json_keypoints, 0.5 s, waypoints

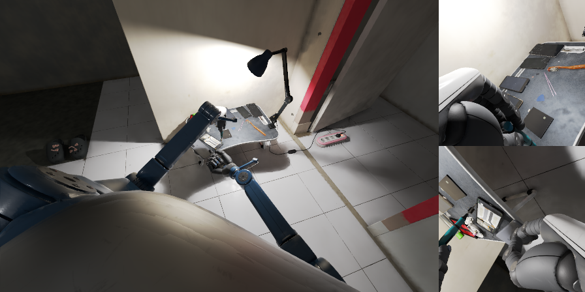R 653 373 364, 32 87 38, 13 35 -93, 0, tips 46 111 135, 41 156 173, 7 57 91, -14 54 83, -31 53 78. L 794 385 388, 12 -1 -99, -94 -33 -10, 1, tips 21 -57 176, 34 -79 178, 9 -81 178, -14 -61 79, -32 -60 72. Camera 124 39 1115, 57 30 -76, 47 -88 0
{"right": {"points": [615.7, 268.1, 318.7, 652.2, 369.1, 373.0, 654.8, 376.2, 354.5], "thumb": [46.4, 110.8, 134.5], "index": [40.9, 156.1, 172.8], "middle": [7.5, 57.3, 90.5], "ring": [-14.0, 53.6, 83.3], "little": [-31.2, 52.8, 77.5]}, "left": {"points": [780.1, 386.0, 506.7, 783.8, 381.1, 386.4, 804.0, 388.2, 388.6], "thumb": [20.6, -57.1, 175.8], "index": [33.6, -79.2, 177.9], "middle": [8.9, -80.6, 177.8], "ring": [-14.2, -61.3, 79.4], "little": [-31.5, -59.8, 72.3]}}

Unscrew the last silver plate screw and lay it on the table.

{"right": {"points": [615.7, 268.0, 318.6, 652.3, 369.0, 373.0, 654.8, 376.1, 354.4], "thumb": [46.3, 111.7, 134.7], "index": [40.9, 156.5, 172.3], "middle": [7.5, 57.3, 90.4], "ring": [-14.1, 53.7, 83.2], "little": [-30.9, 52.9, 77.4]}, "left": {"points": [780.1, 386.7, 511.9, 784.6, 381.9, 391.7, 803.7, 387.5, 393.9], "thumb": [23.1, -69.6, 171.0], "index": [31.3, -70.0, 174.6], "middle": [9.0, -74.5, 174.9], "ring": [-14.4, -61.5, 79.1], "little": [-31.0, -59.9, 72.4]}}
